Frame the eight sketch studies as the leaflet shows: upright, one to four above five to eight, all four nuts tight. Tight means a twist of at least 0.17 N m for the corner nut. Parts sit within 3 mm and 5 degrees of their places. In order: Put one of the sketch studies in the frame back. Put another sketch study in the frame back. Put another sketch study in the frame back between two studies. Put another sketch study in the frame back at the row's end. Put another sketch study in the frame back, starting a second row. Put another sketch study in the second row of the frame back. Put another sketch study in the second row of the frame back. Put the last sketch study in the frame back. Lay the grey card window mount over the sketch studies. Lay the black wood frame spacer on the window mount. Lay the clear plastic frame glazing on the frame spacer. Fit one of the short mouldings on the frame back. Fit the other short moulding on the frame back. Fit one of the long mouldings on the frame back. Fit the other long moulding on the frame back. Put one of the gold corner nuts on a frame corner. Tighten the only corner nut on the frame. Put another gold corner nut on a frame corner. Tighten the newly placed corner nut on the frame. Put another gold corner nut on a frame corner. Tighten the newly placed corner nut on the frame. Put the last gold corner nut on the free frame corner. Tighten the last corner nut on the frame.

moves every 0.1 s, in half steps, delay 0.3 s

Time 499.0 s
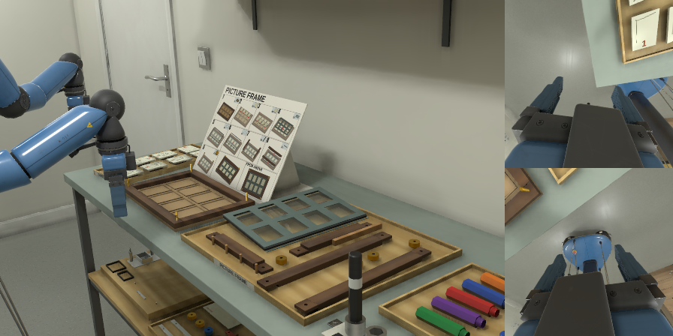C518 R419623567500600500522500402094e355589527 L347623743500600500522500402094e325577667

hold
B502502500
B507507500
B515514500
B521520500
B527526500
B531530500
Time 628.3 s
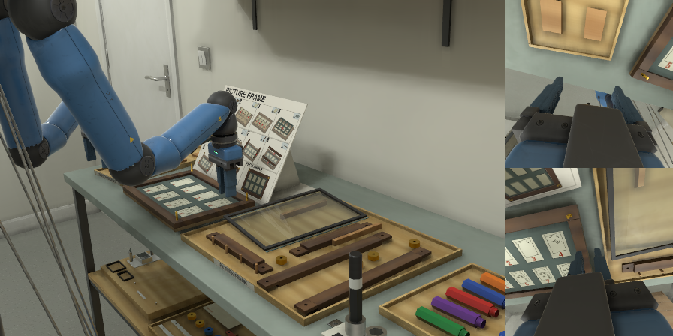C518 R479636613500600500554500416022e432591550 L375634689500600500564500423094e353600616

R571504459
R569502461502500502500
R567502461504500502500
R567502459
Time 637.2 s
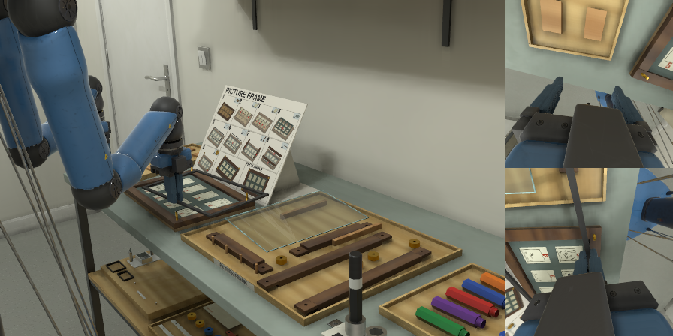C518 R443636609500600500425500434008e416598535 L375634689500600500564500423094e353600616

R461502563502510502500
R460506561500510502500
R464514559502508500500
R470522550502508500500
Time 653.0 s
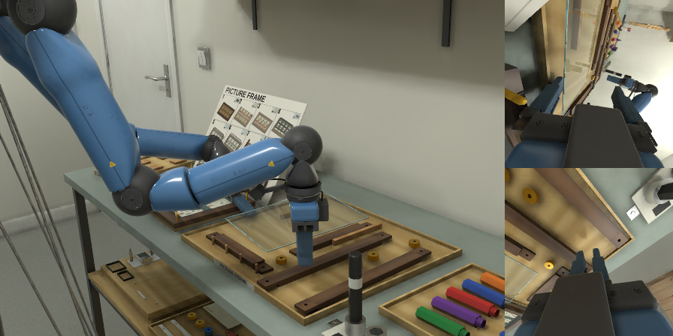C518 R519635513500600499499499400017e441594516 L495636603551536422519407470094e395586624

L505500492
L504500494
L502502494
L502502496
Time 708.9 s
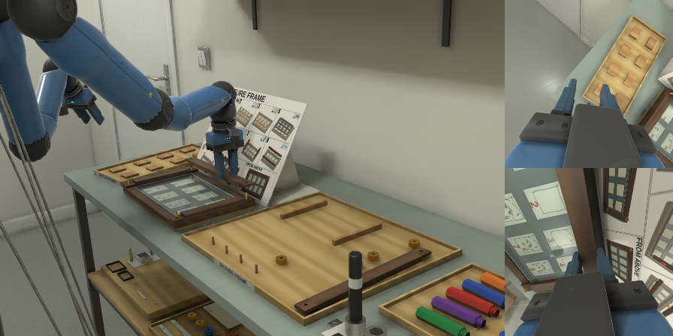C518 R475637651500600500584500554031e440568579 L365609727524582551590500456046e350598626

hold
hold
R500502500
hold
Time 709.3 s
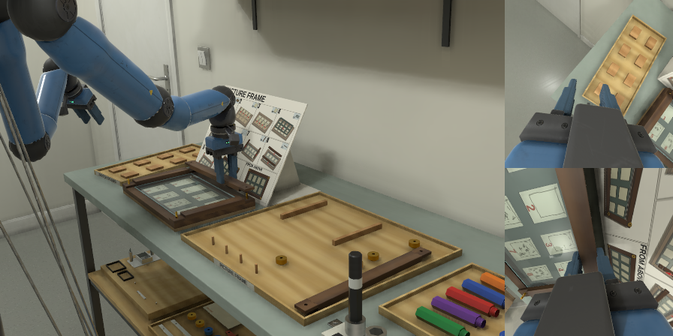C518 R475640652501600501584499554030e440568580 L365609727525582551590500456046e350598626

R498504500
R498506502502500502500
R498504500
R500502498502500502500
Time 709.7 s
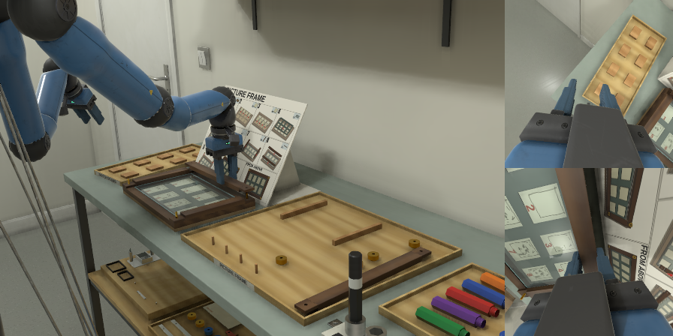C518 R475640652500600501584499554030e440568580 L365609727525582551590500456046e350598626

R500504498
R500504500502500500500
R500502500
R498502498
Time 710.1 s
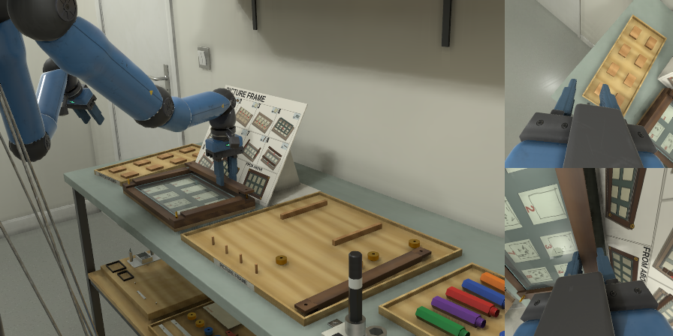C518 R474641652499600502584500554030e440568580 L365609727525582551590500456046e350598626

hold
hold
R500500500
hold
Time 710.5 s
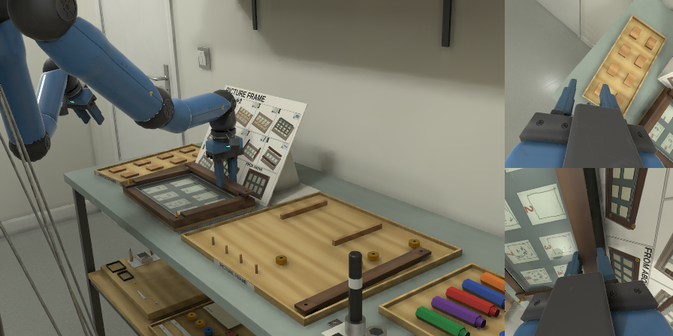C518 R474642652499600503584499554030e440569579 L365609727525582551590500456046e350598626

hold
R500500500
R500502500502500502500
R500504502
R500506500
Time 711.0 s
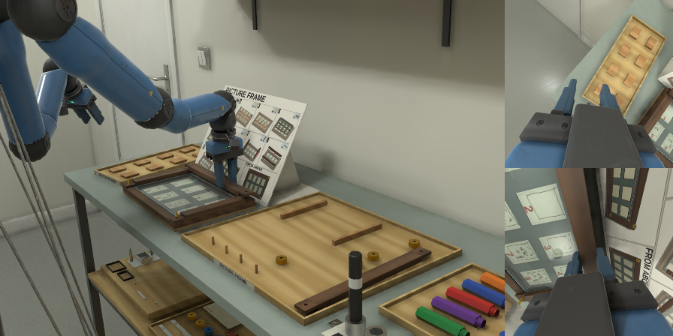C518 R474643652499600503584499554030e440568580 L365609727525582551590500456046e350598626

R500506500
R500506498
R500506498
R500508500
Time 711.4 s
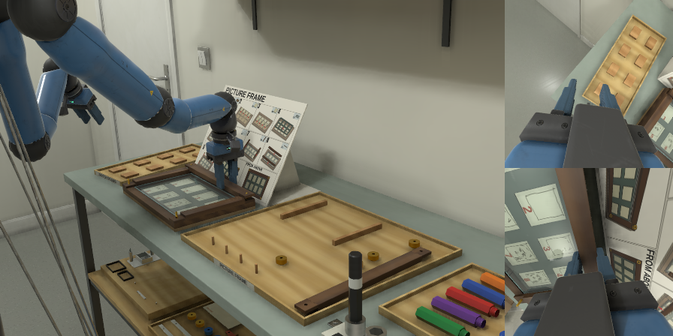C518 R474644652499600503584499554030e440568580 L365609727525582551590500456046e350598626

R500508500
R500500500500500500500
hold
hold
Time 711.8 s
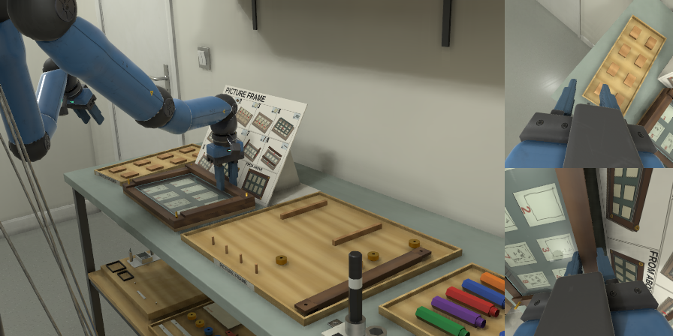C518 R474645652498600504584499554031e441568580 L365609727525582551590500456046e350598626

hold
hold
hold
R500500500500500498500
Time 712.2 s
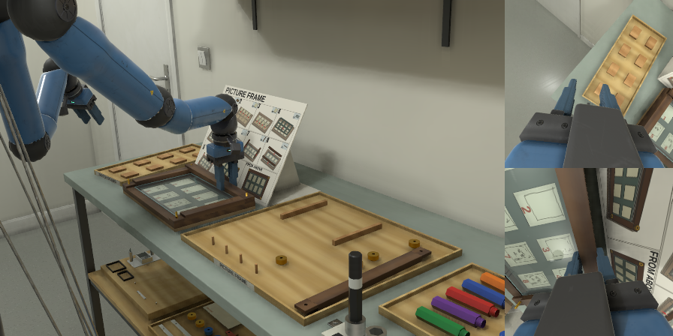C518 R474645652498600504584500554030e441568580 L365609727525582551590500456046e350598626

R500500500498500498500
hold
R500502500498500498500
R500502500496500496500
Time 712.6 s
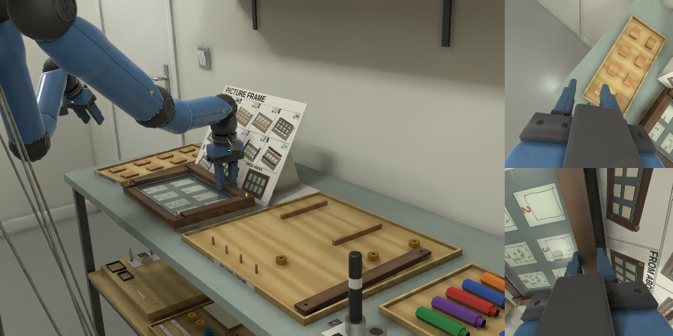C518 R474645652498600504584499554030e441568580 L365609727525582551590500456046e350598626

R500504500
hold
R500500500500500500500
hold
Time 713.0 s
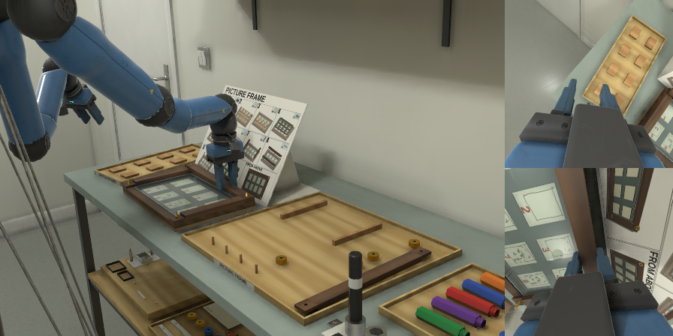C518 R474645652499600503584499554031e441567581 L365609727525582551590500456046e350598626

hold
hold
hold
hold
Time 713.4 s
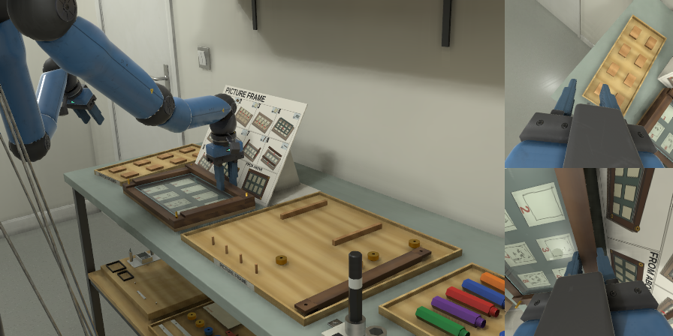C518 R474645652499600502584499554030e441567581 L365609727525582551590500456046e350598626

R500500500498500498500
hold
R502500500498502498500
hold
R500500502
R500500502
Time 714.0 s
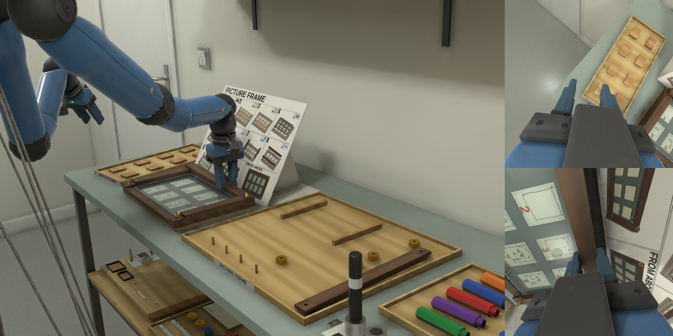C518 R474645652500600502584499554030e441567581 L365609727525582551590500456046e350598626

R502500500500502500500
hold
R500500500498502498500
hold
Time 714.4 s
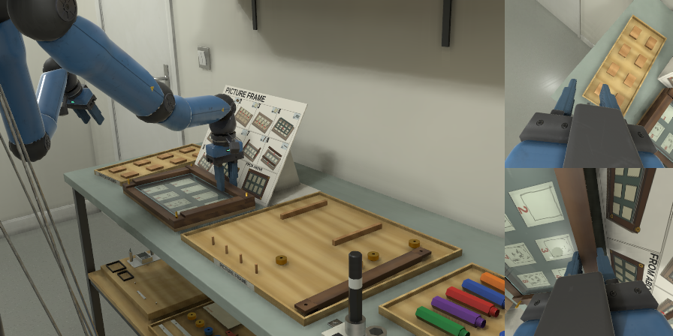C518 R475645652500600501584499554030e441566582 L365609727525582551590500456046e350598626

R502500502
R502502500
R500498500500500500500
R500498500500502500500
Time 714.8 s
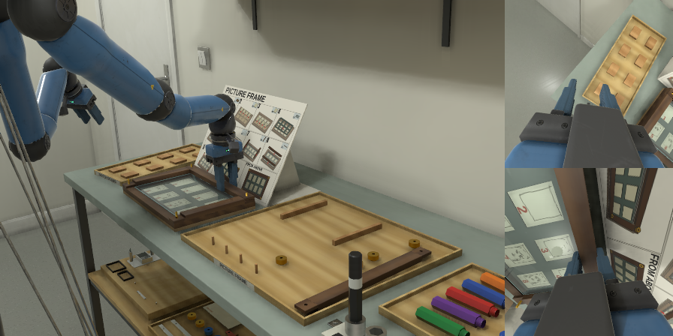C518 R475645652501600500585499553030e441565583 L365609727525582551590500456046e350598626

R500500500
hold
hold
hold
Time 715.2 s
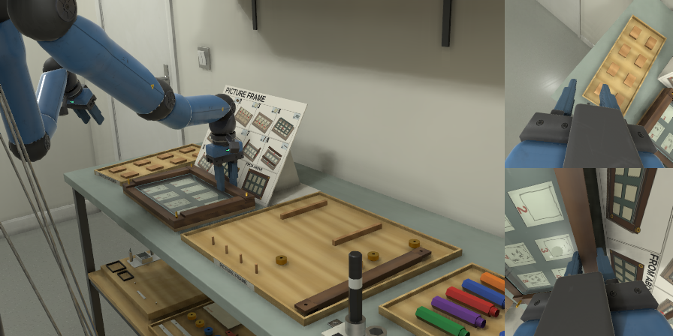C518 R475645652501600500584500554030e441564583 L365609727525582551590500456046e350598626

R502500500500502500514
R502500500500502498512
hold
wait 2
R498486498
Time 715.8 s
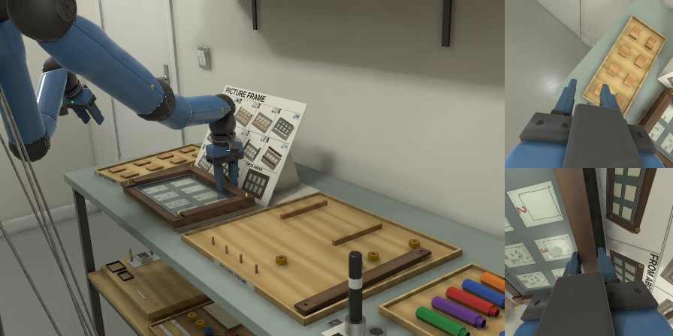C518 R475645652501600500585499553041e441565583 L365609727525582551590500456046e350598626

R498464496
R505452486500504500500
R516450467500510500500
R528466446500518502500
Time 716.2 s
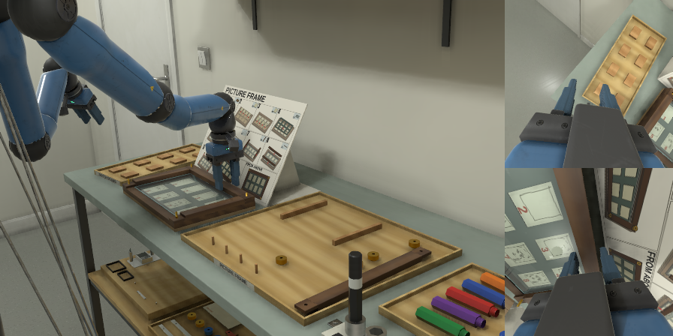C518 R475643652502600500585499553042e440566582 L365609727525582551590500456046e350598626

R539490431498524502500
R545502424498524500500
R547502424500524500500
R547500424500526500500
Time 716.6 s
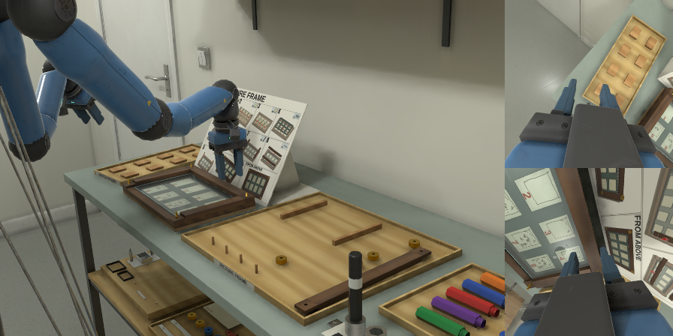C518 R479635643501600500590499544042e440574574 L365609727525582551590500456046e350598626

R545498426500526500500
R545498428498524500500
R549502428498524500500
R551502426500526500500
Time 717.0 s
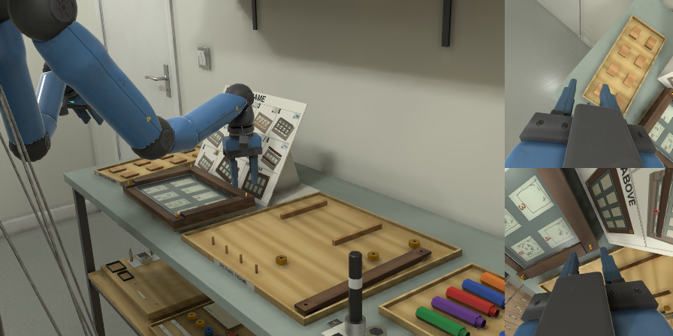C518 R489635626501600500597499526042e441581563 L365609727525582551590500456046e350598626

R551502424500526500500
R551500424500524500500
R548500422500524500500
R547500424498526498500
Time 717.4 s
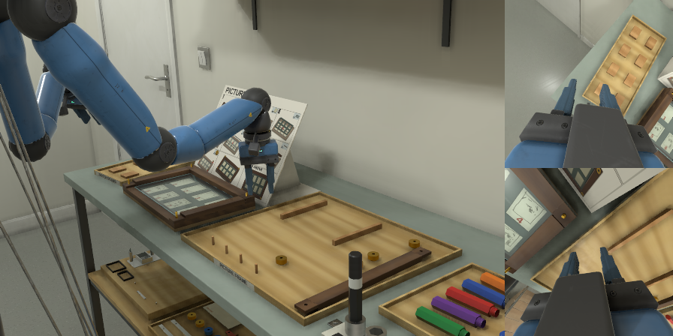C518 R500635610501600500600499506042e444585554 L365609727525582551590500456046e350598626

R545500424498526498500
R545500426500524500500
R545500426500524500500
R547498428500524500500
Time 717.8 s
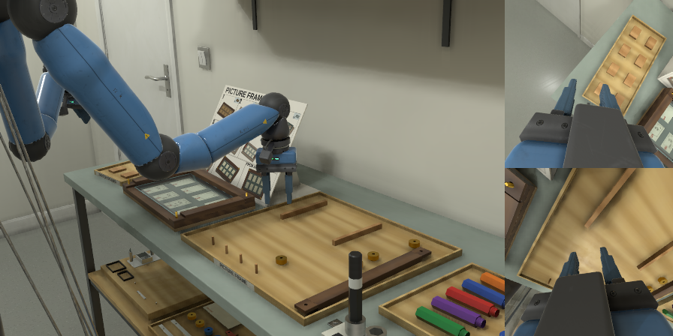C518 R511635592501600499599499487042e446587546 L365609727525582551590500456046e350598626

R551500428500524500500
R551500426500526500500
R549502426500526500500
R549502428498524498500
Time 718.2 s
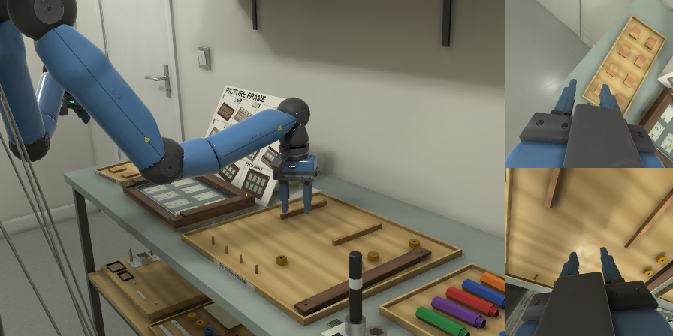C518 R521635576501600500595499468042e450588540 L365609727525582551590500456046e350598626

R549500428498524498500
R549500428500526500500
R547500426500526500500
R547500424500524498500
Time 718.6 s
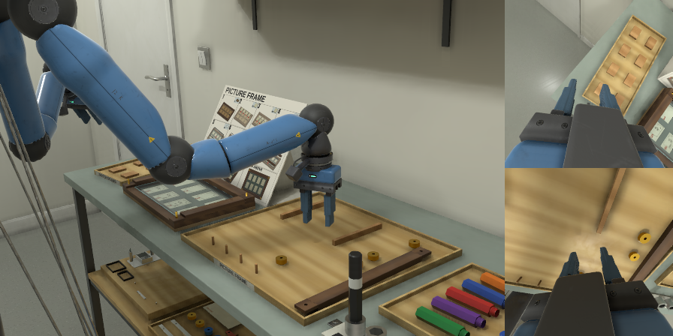C518 R532635559501600499587499450042e456586534 L365609727525582551590500456046e350598626

R547502424500524498500
R547502426500526500500
R549500428500526500500
R545512434500522500500
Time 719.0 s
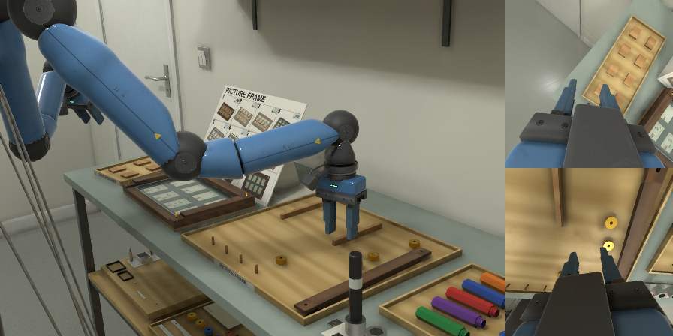C518 R542636543501600500576499435042e463582529 L365609727525582551590500456046e350598626

R538530445500518498500
R523538464498512498500
R509538487498506500500
R500528500
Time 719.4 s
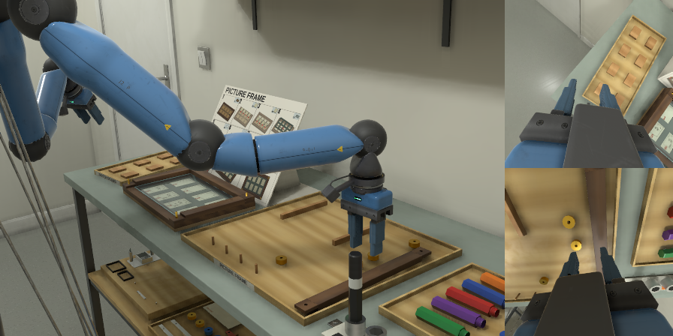C518 R552638527500600500562500422042e472575522 L365609727525582551590500456046e350598626

hold
hold
hold
hold
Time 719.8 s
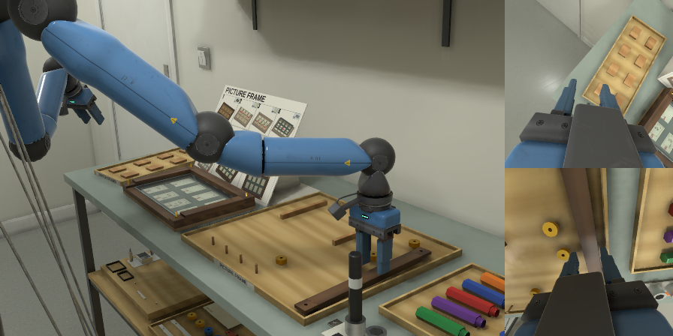C518 R554645524500600499559499419042e476571521 L365609727525582551590500456046e350598626

R500502500
R502504500
R502506500
R502508500
R502508500
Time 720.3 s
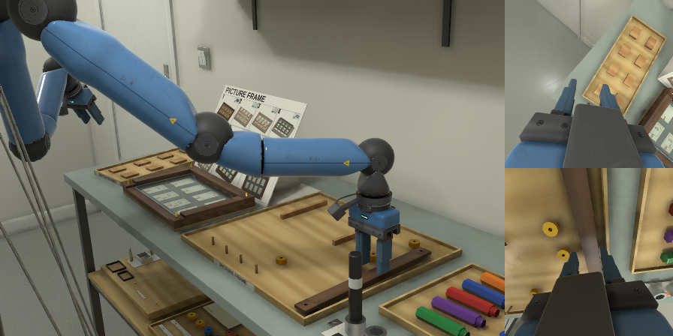C518 R554646524500600499559499419042e476572521 L365609727525582551590500456046e350598626

R502508500
R500510500
R500510500
R500506500
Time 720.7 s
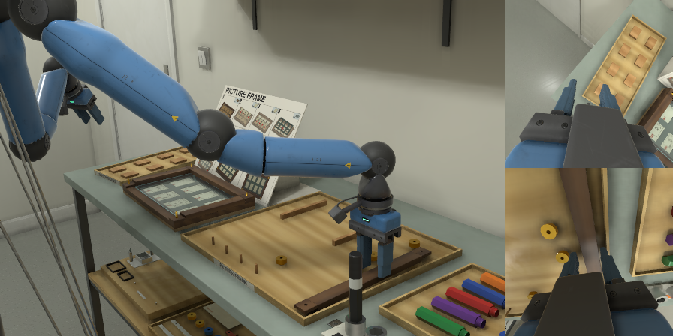C518 R555647524500600499559499419042e477570521 L365609727525582551590500456046e350598626

R500504500
hold
hold
R500500500500500500460
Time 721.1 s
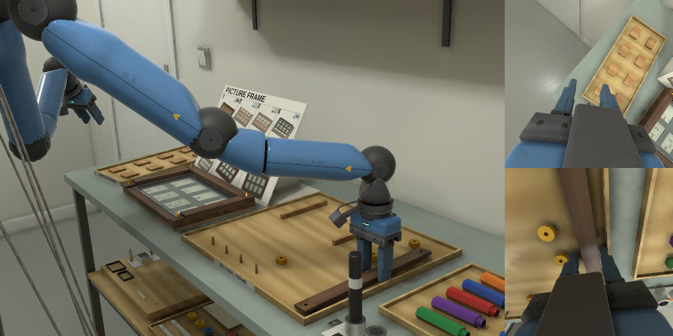C518 R555649524500600499559499419042e478569521 L365609727525582551590500456046e350598626

R500500500500500500460
R500500500500500498460
R500500500500500500463
R500500500500500500500
hold
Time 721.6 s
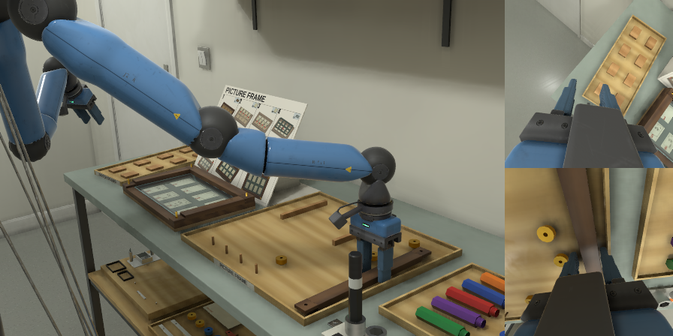C518 R555650524500600499559499419037e478569521 L365609727525582551590500456046e350598626

hold
hold
hold
hold
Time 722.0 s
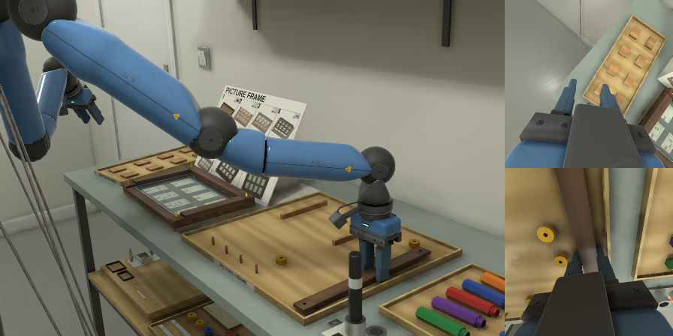C518 R555650524501600499559499419030e478569521 L365609727525582551590500456046e350598626

R498480498
R496458498
R490436503
R479428512500496500500
R456452531500488502500
R438482551500482502500
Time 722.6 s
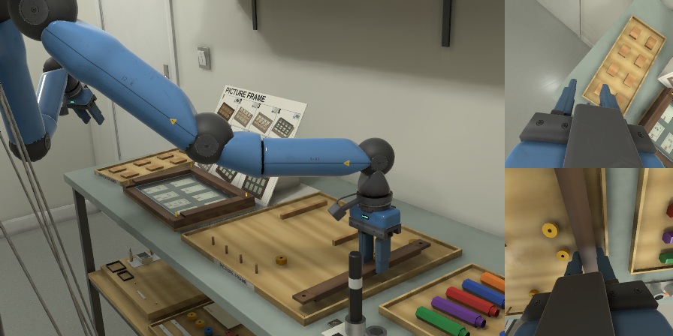C518 R555644524501600499559498419030e475572521 L366609727524582551590500456046e350598626

R428496559500478500500
R426500562500478500500
R428502559500478502500
R432502555500478502500
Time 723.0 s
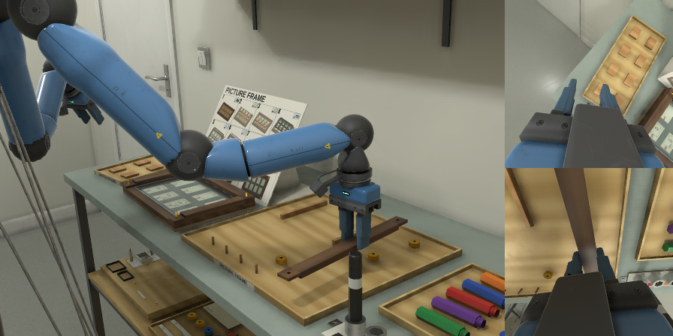C518 R544635532502600499567498426030e466580523 L365609727524582551590500456046e350598626

R434502555500478502500
R434502555500478502500
R434502557500480500500
R436502557500480500500
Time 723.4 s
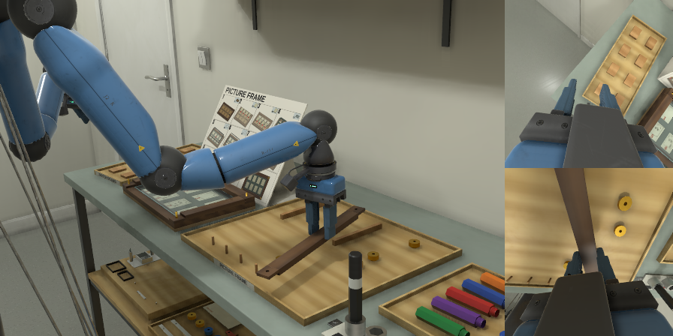C518 R529635545502600499578498438030e453589527 L365609727524582551590500456046e350598626

R436500557500478502500
R436496559500478502500
R434494557500480500500
R432496555502480500500
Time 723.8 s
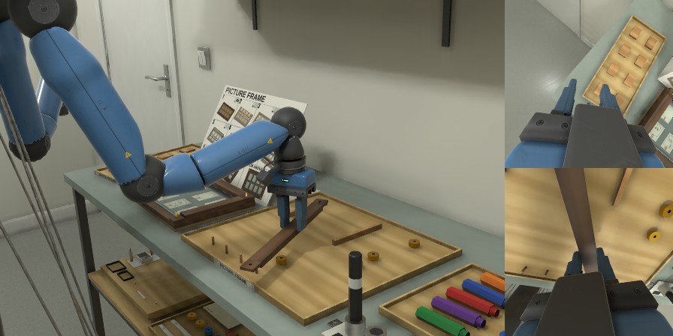C518 R514636558502600499587498451030e442593530 L365609727524582551590500456046e350598626

R434498553502478502500
R436498553500478502500
R436498553500480500500
R434498553500480500500
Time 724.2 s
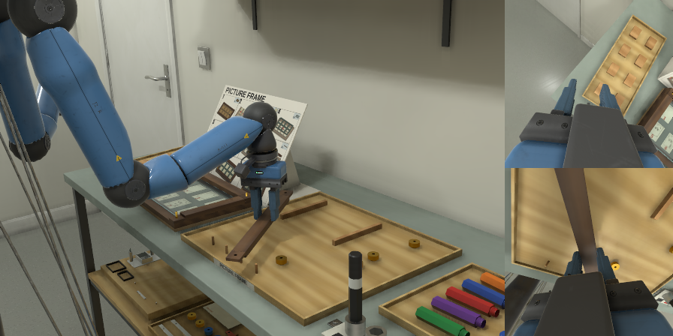C518 R500635571502600500594498466030e433596531 L365609727524582551590500456046e350598626

R436500553500478502500
R438500555500478502500
R436498557500478500500
R434496559502480500500
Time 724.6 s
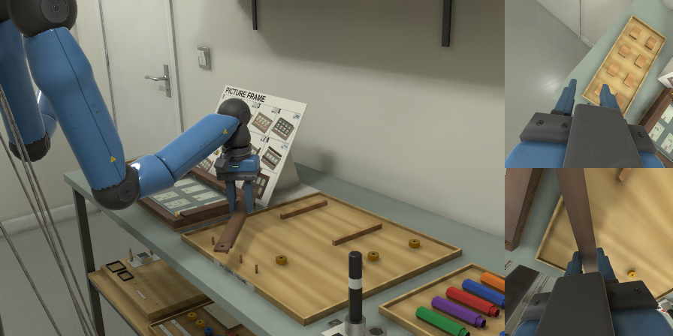C518 R485635583502600499598498482030e427597532 L365609727524582551590500456046e350598626

R432498557502480502500
R434500555500478502500
R434500557500478500500
R434498559500480500500
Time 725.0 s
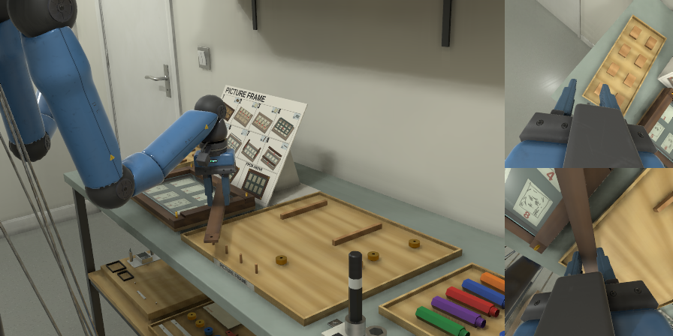C518 R471634596502600500600498499030e423597535 L365609727524582551590500456046e350598626

R434498557500480502500
R434496557502478502500
R434498555502478500500
R434500553500480500500
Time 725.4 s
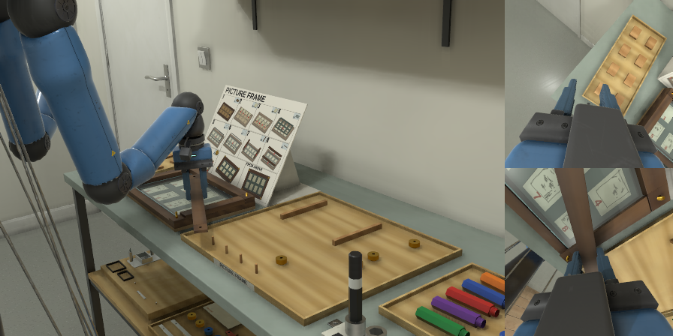C518 R456634609502600500599498515030e421597539 L365609727524582551590500456046e350598626

R432498553500480500500
R432494553500478502500
R434494555500478502500
R434496555502480500500
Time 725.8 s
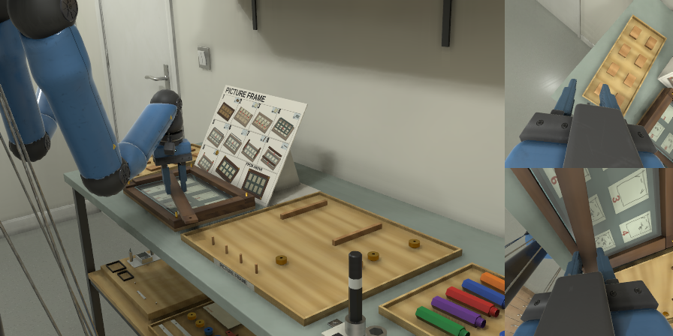C518 R441634622502600500595498531030e419595546 L365609727524582551590500456046e350598626

R434502553502478500500
R439510549500478500500
R460520531
R481528513
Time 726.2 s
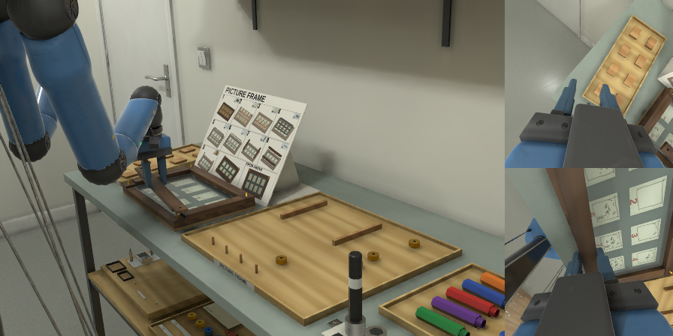C518 R426634634502600501588498547030e415592555 L365609727524582551590500456046e350598626

R494518502502500502500
hold
R502500500
hold
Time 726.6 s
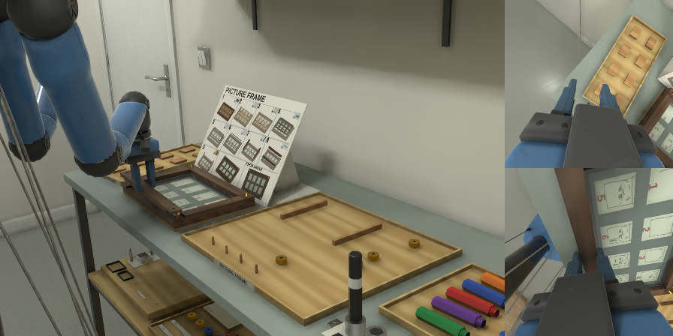C518 R418639640501600500585499553030e413589561 L365609727525582551590500456046e350598626

hold
hold
R502502502500500500500
R504504502
R504504502500498500500
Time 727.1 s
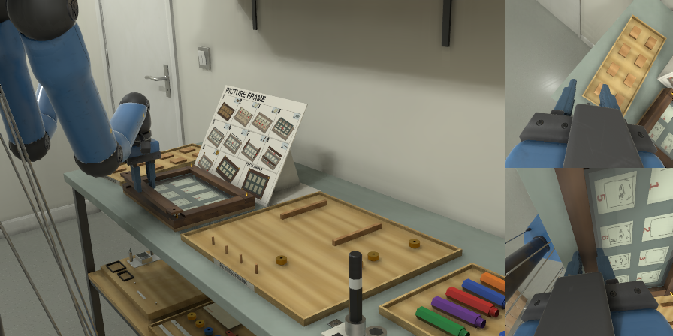C518 R419639640501600501585499553030e413589561 L365609727525582551590500456046e350598626

R504502500498498498500
R504502500
R502502500498500498500
hold
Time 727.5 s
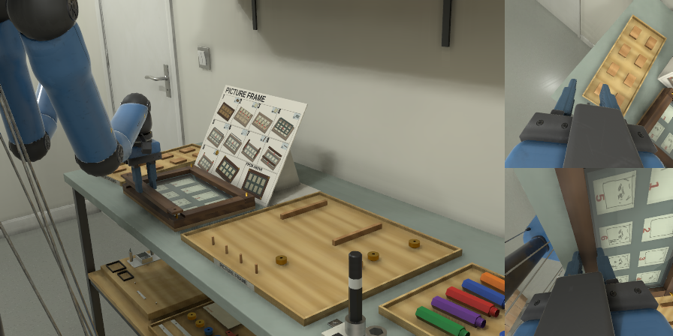C518 R419640641502600500584499554031e413589561 L365609727525582551590500456046e350598626

hold
hold
hold
R500500498498500500500
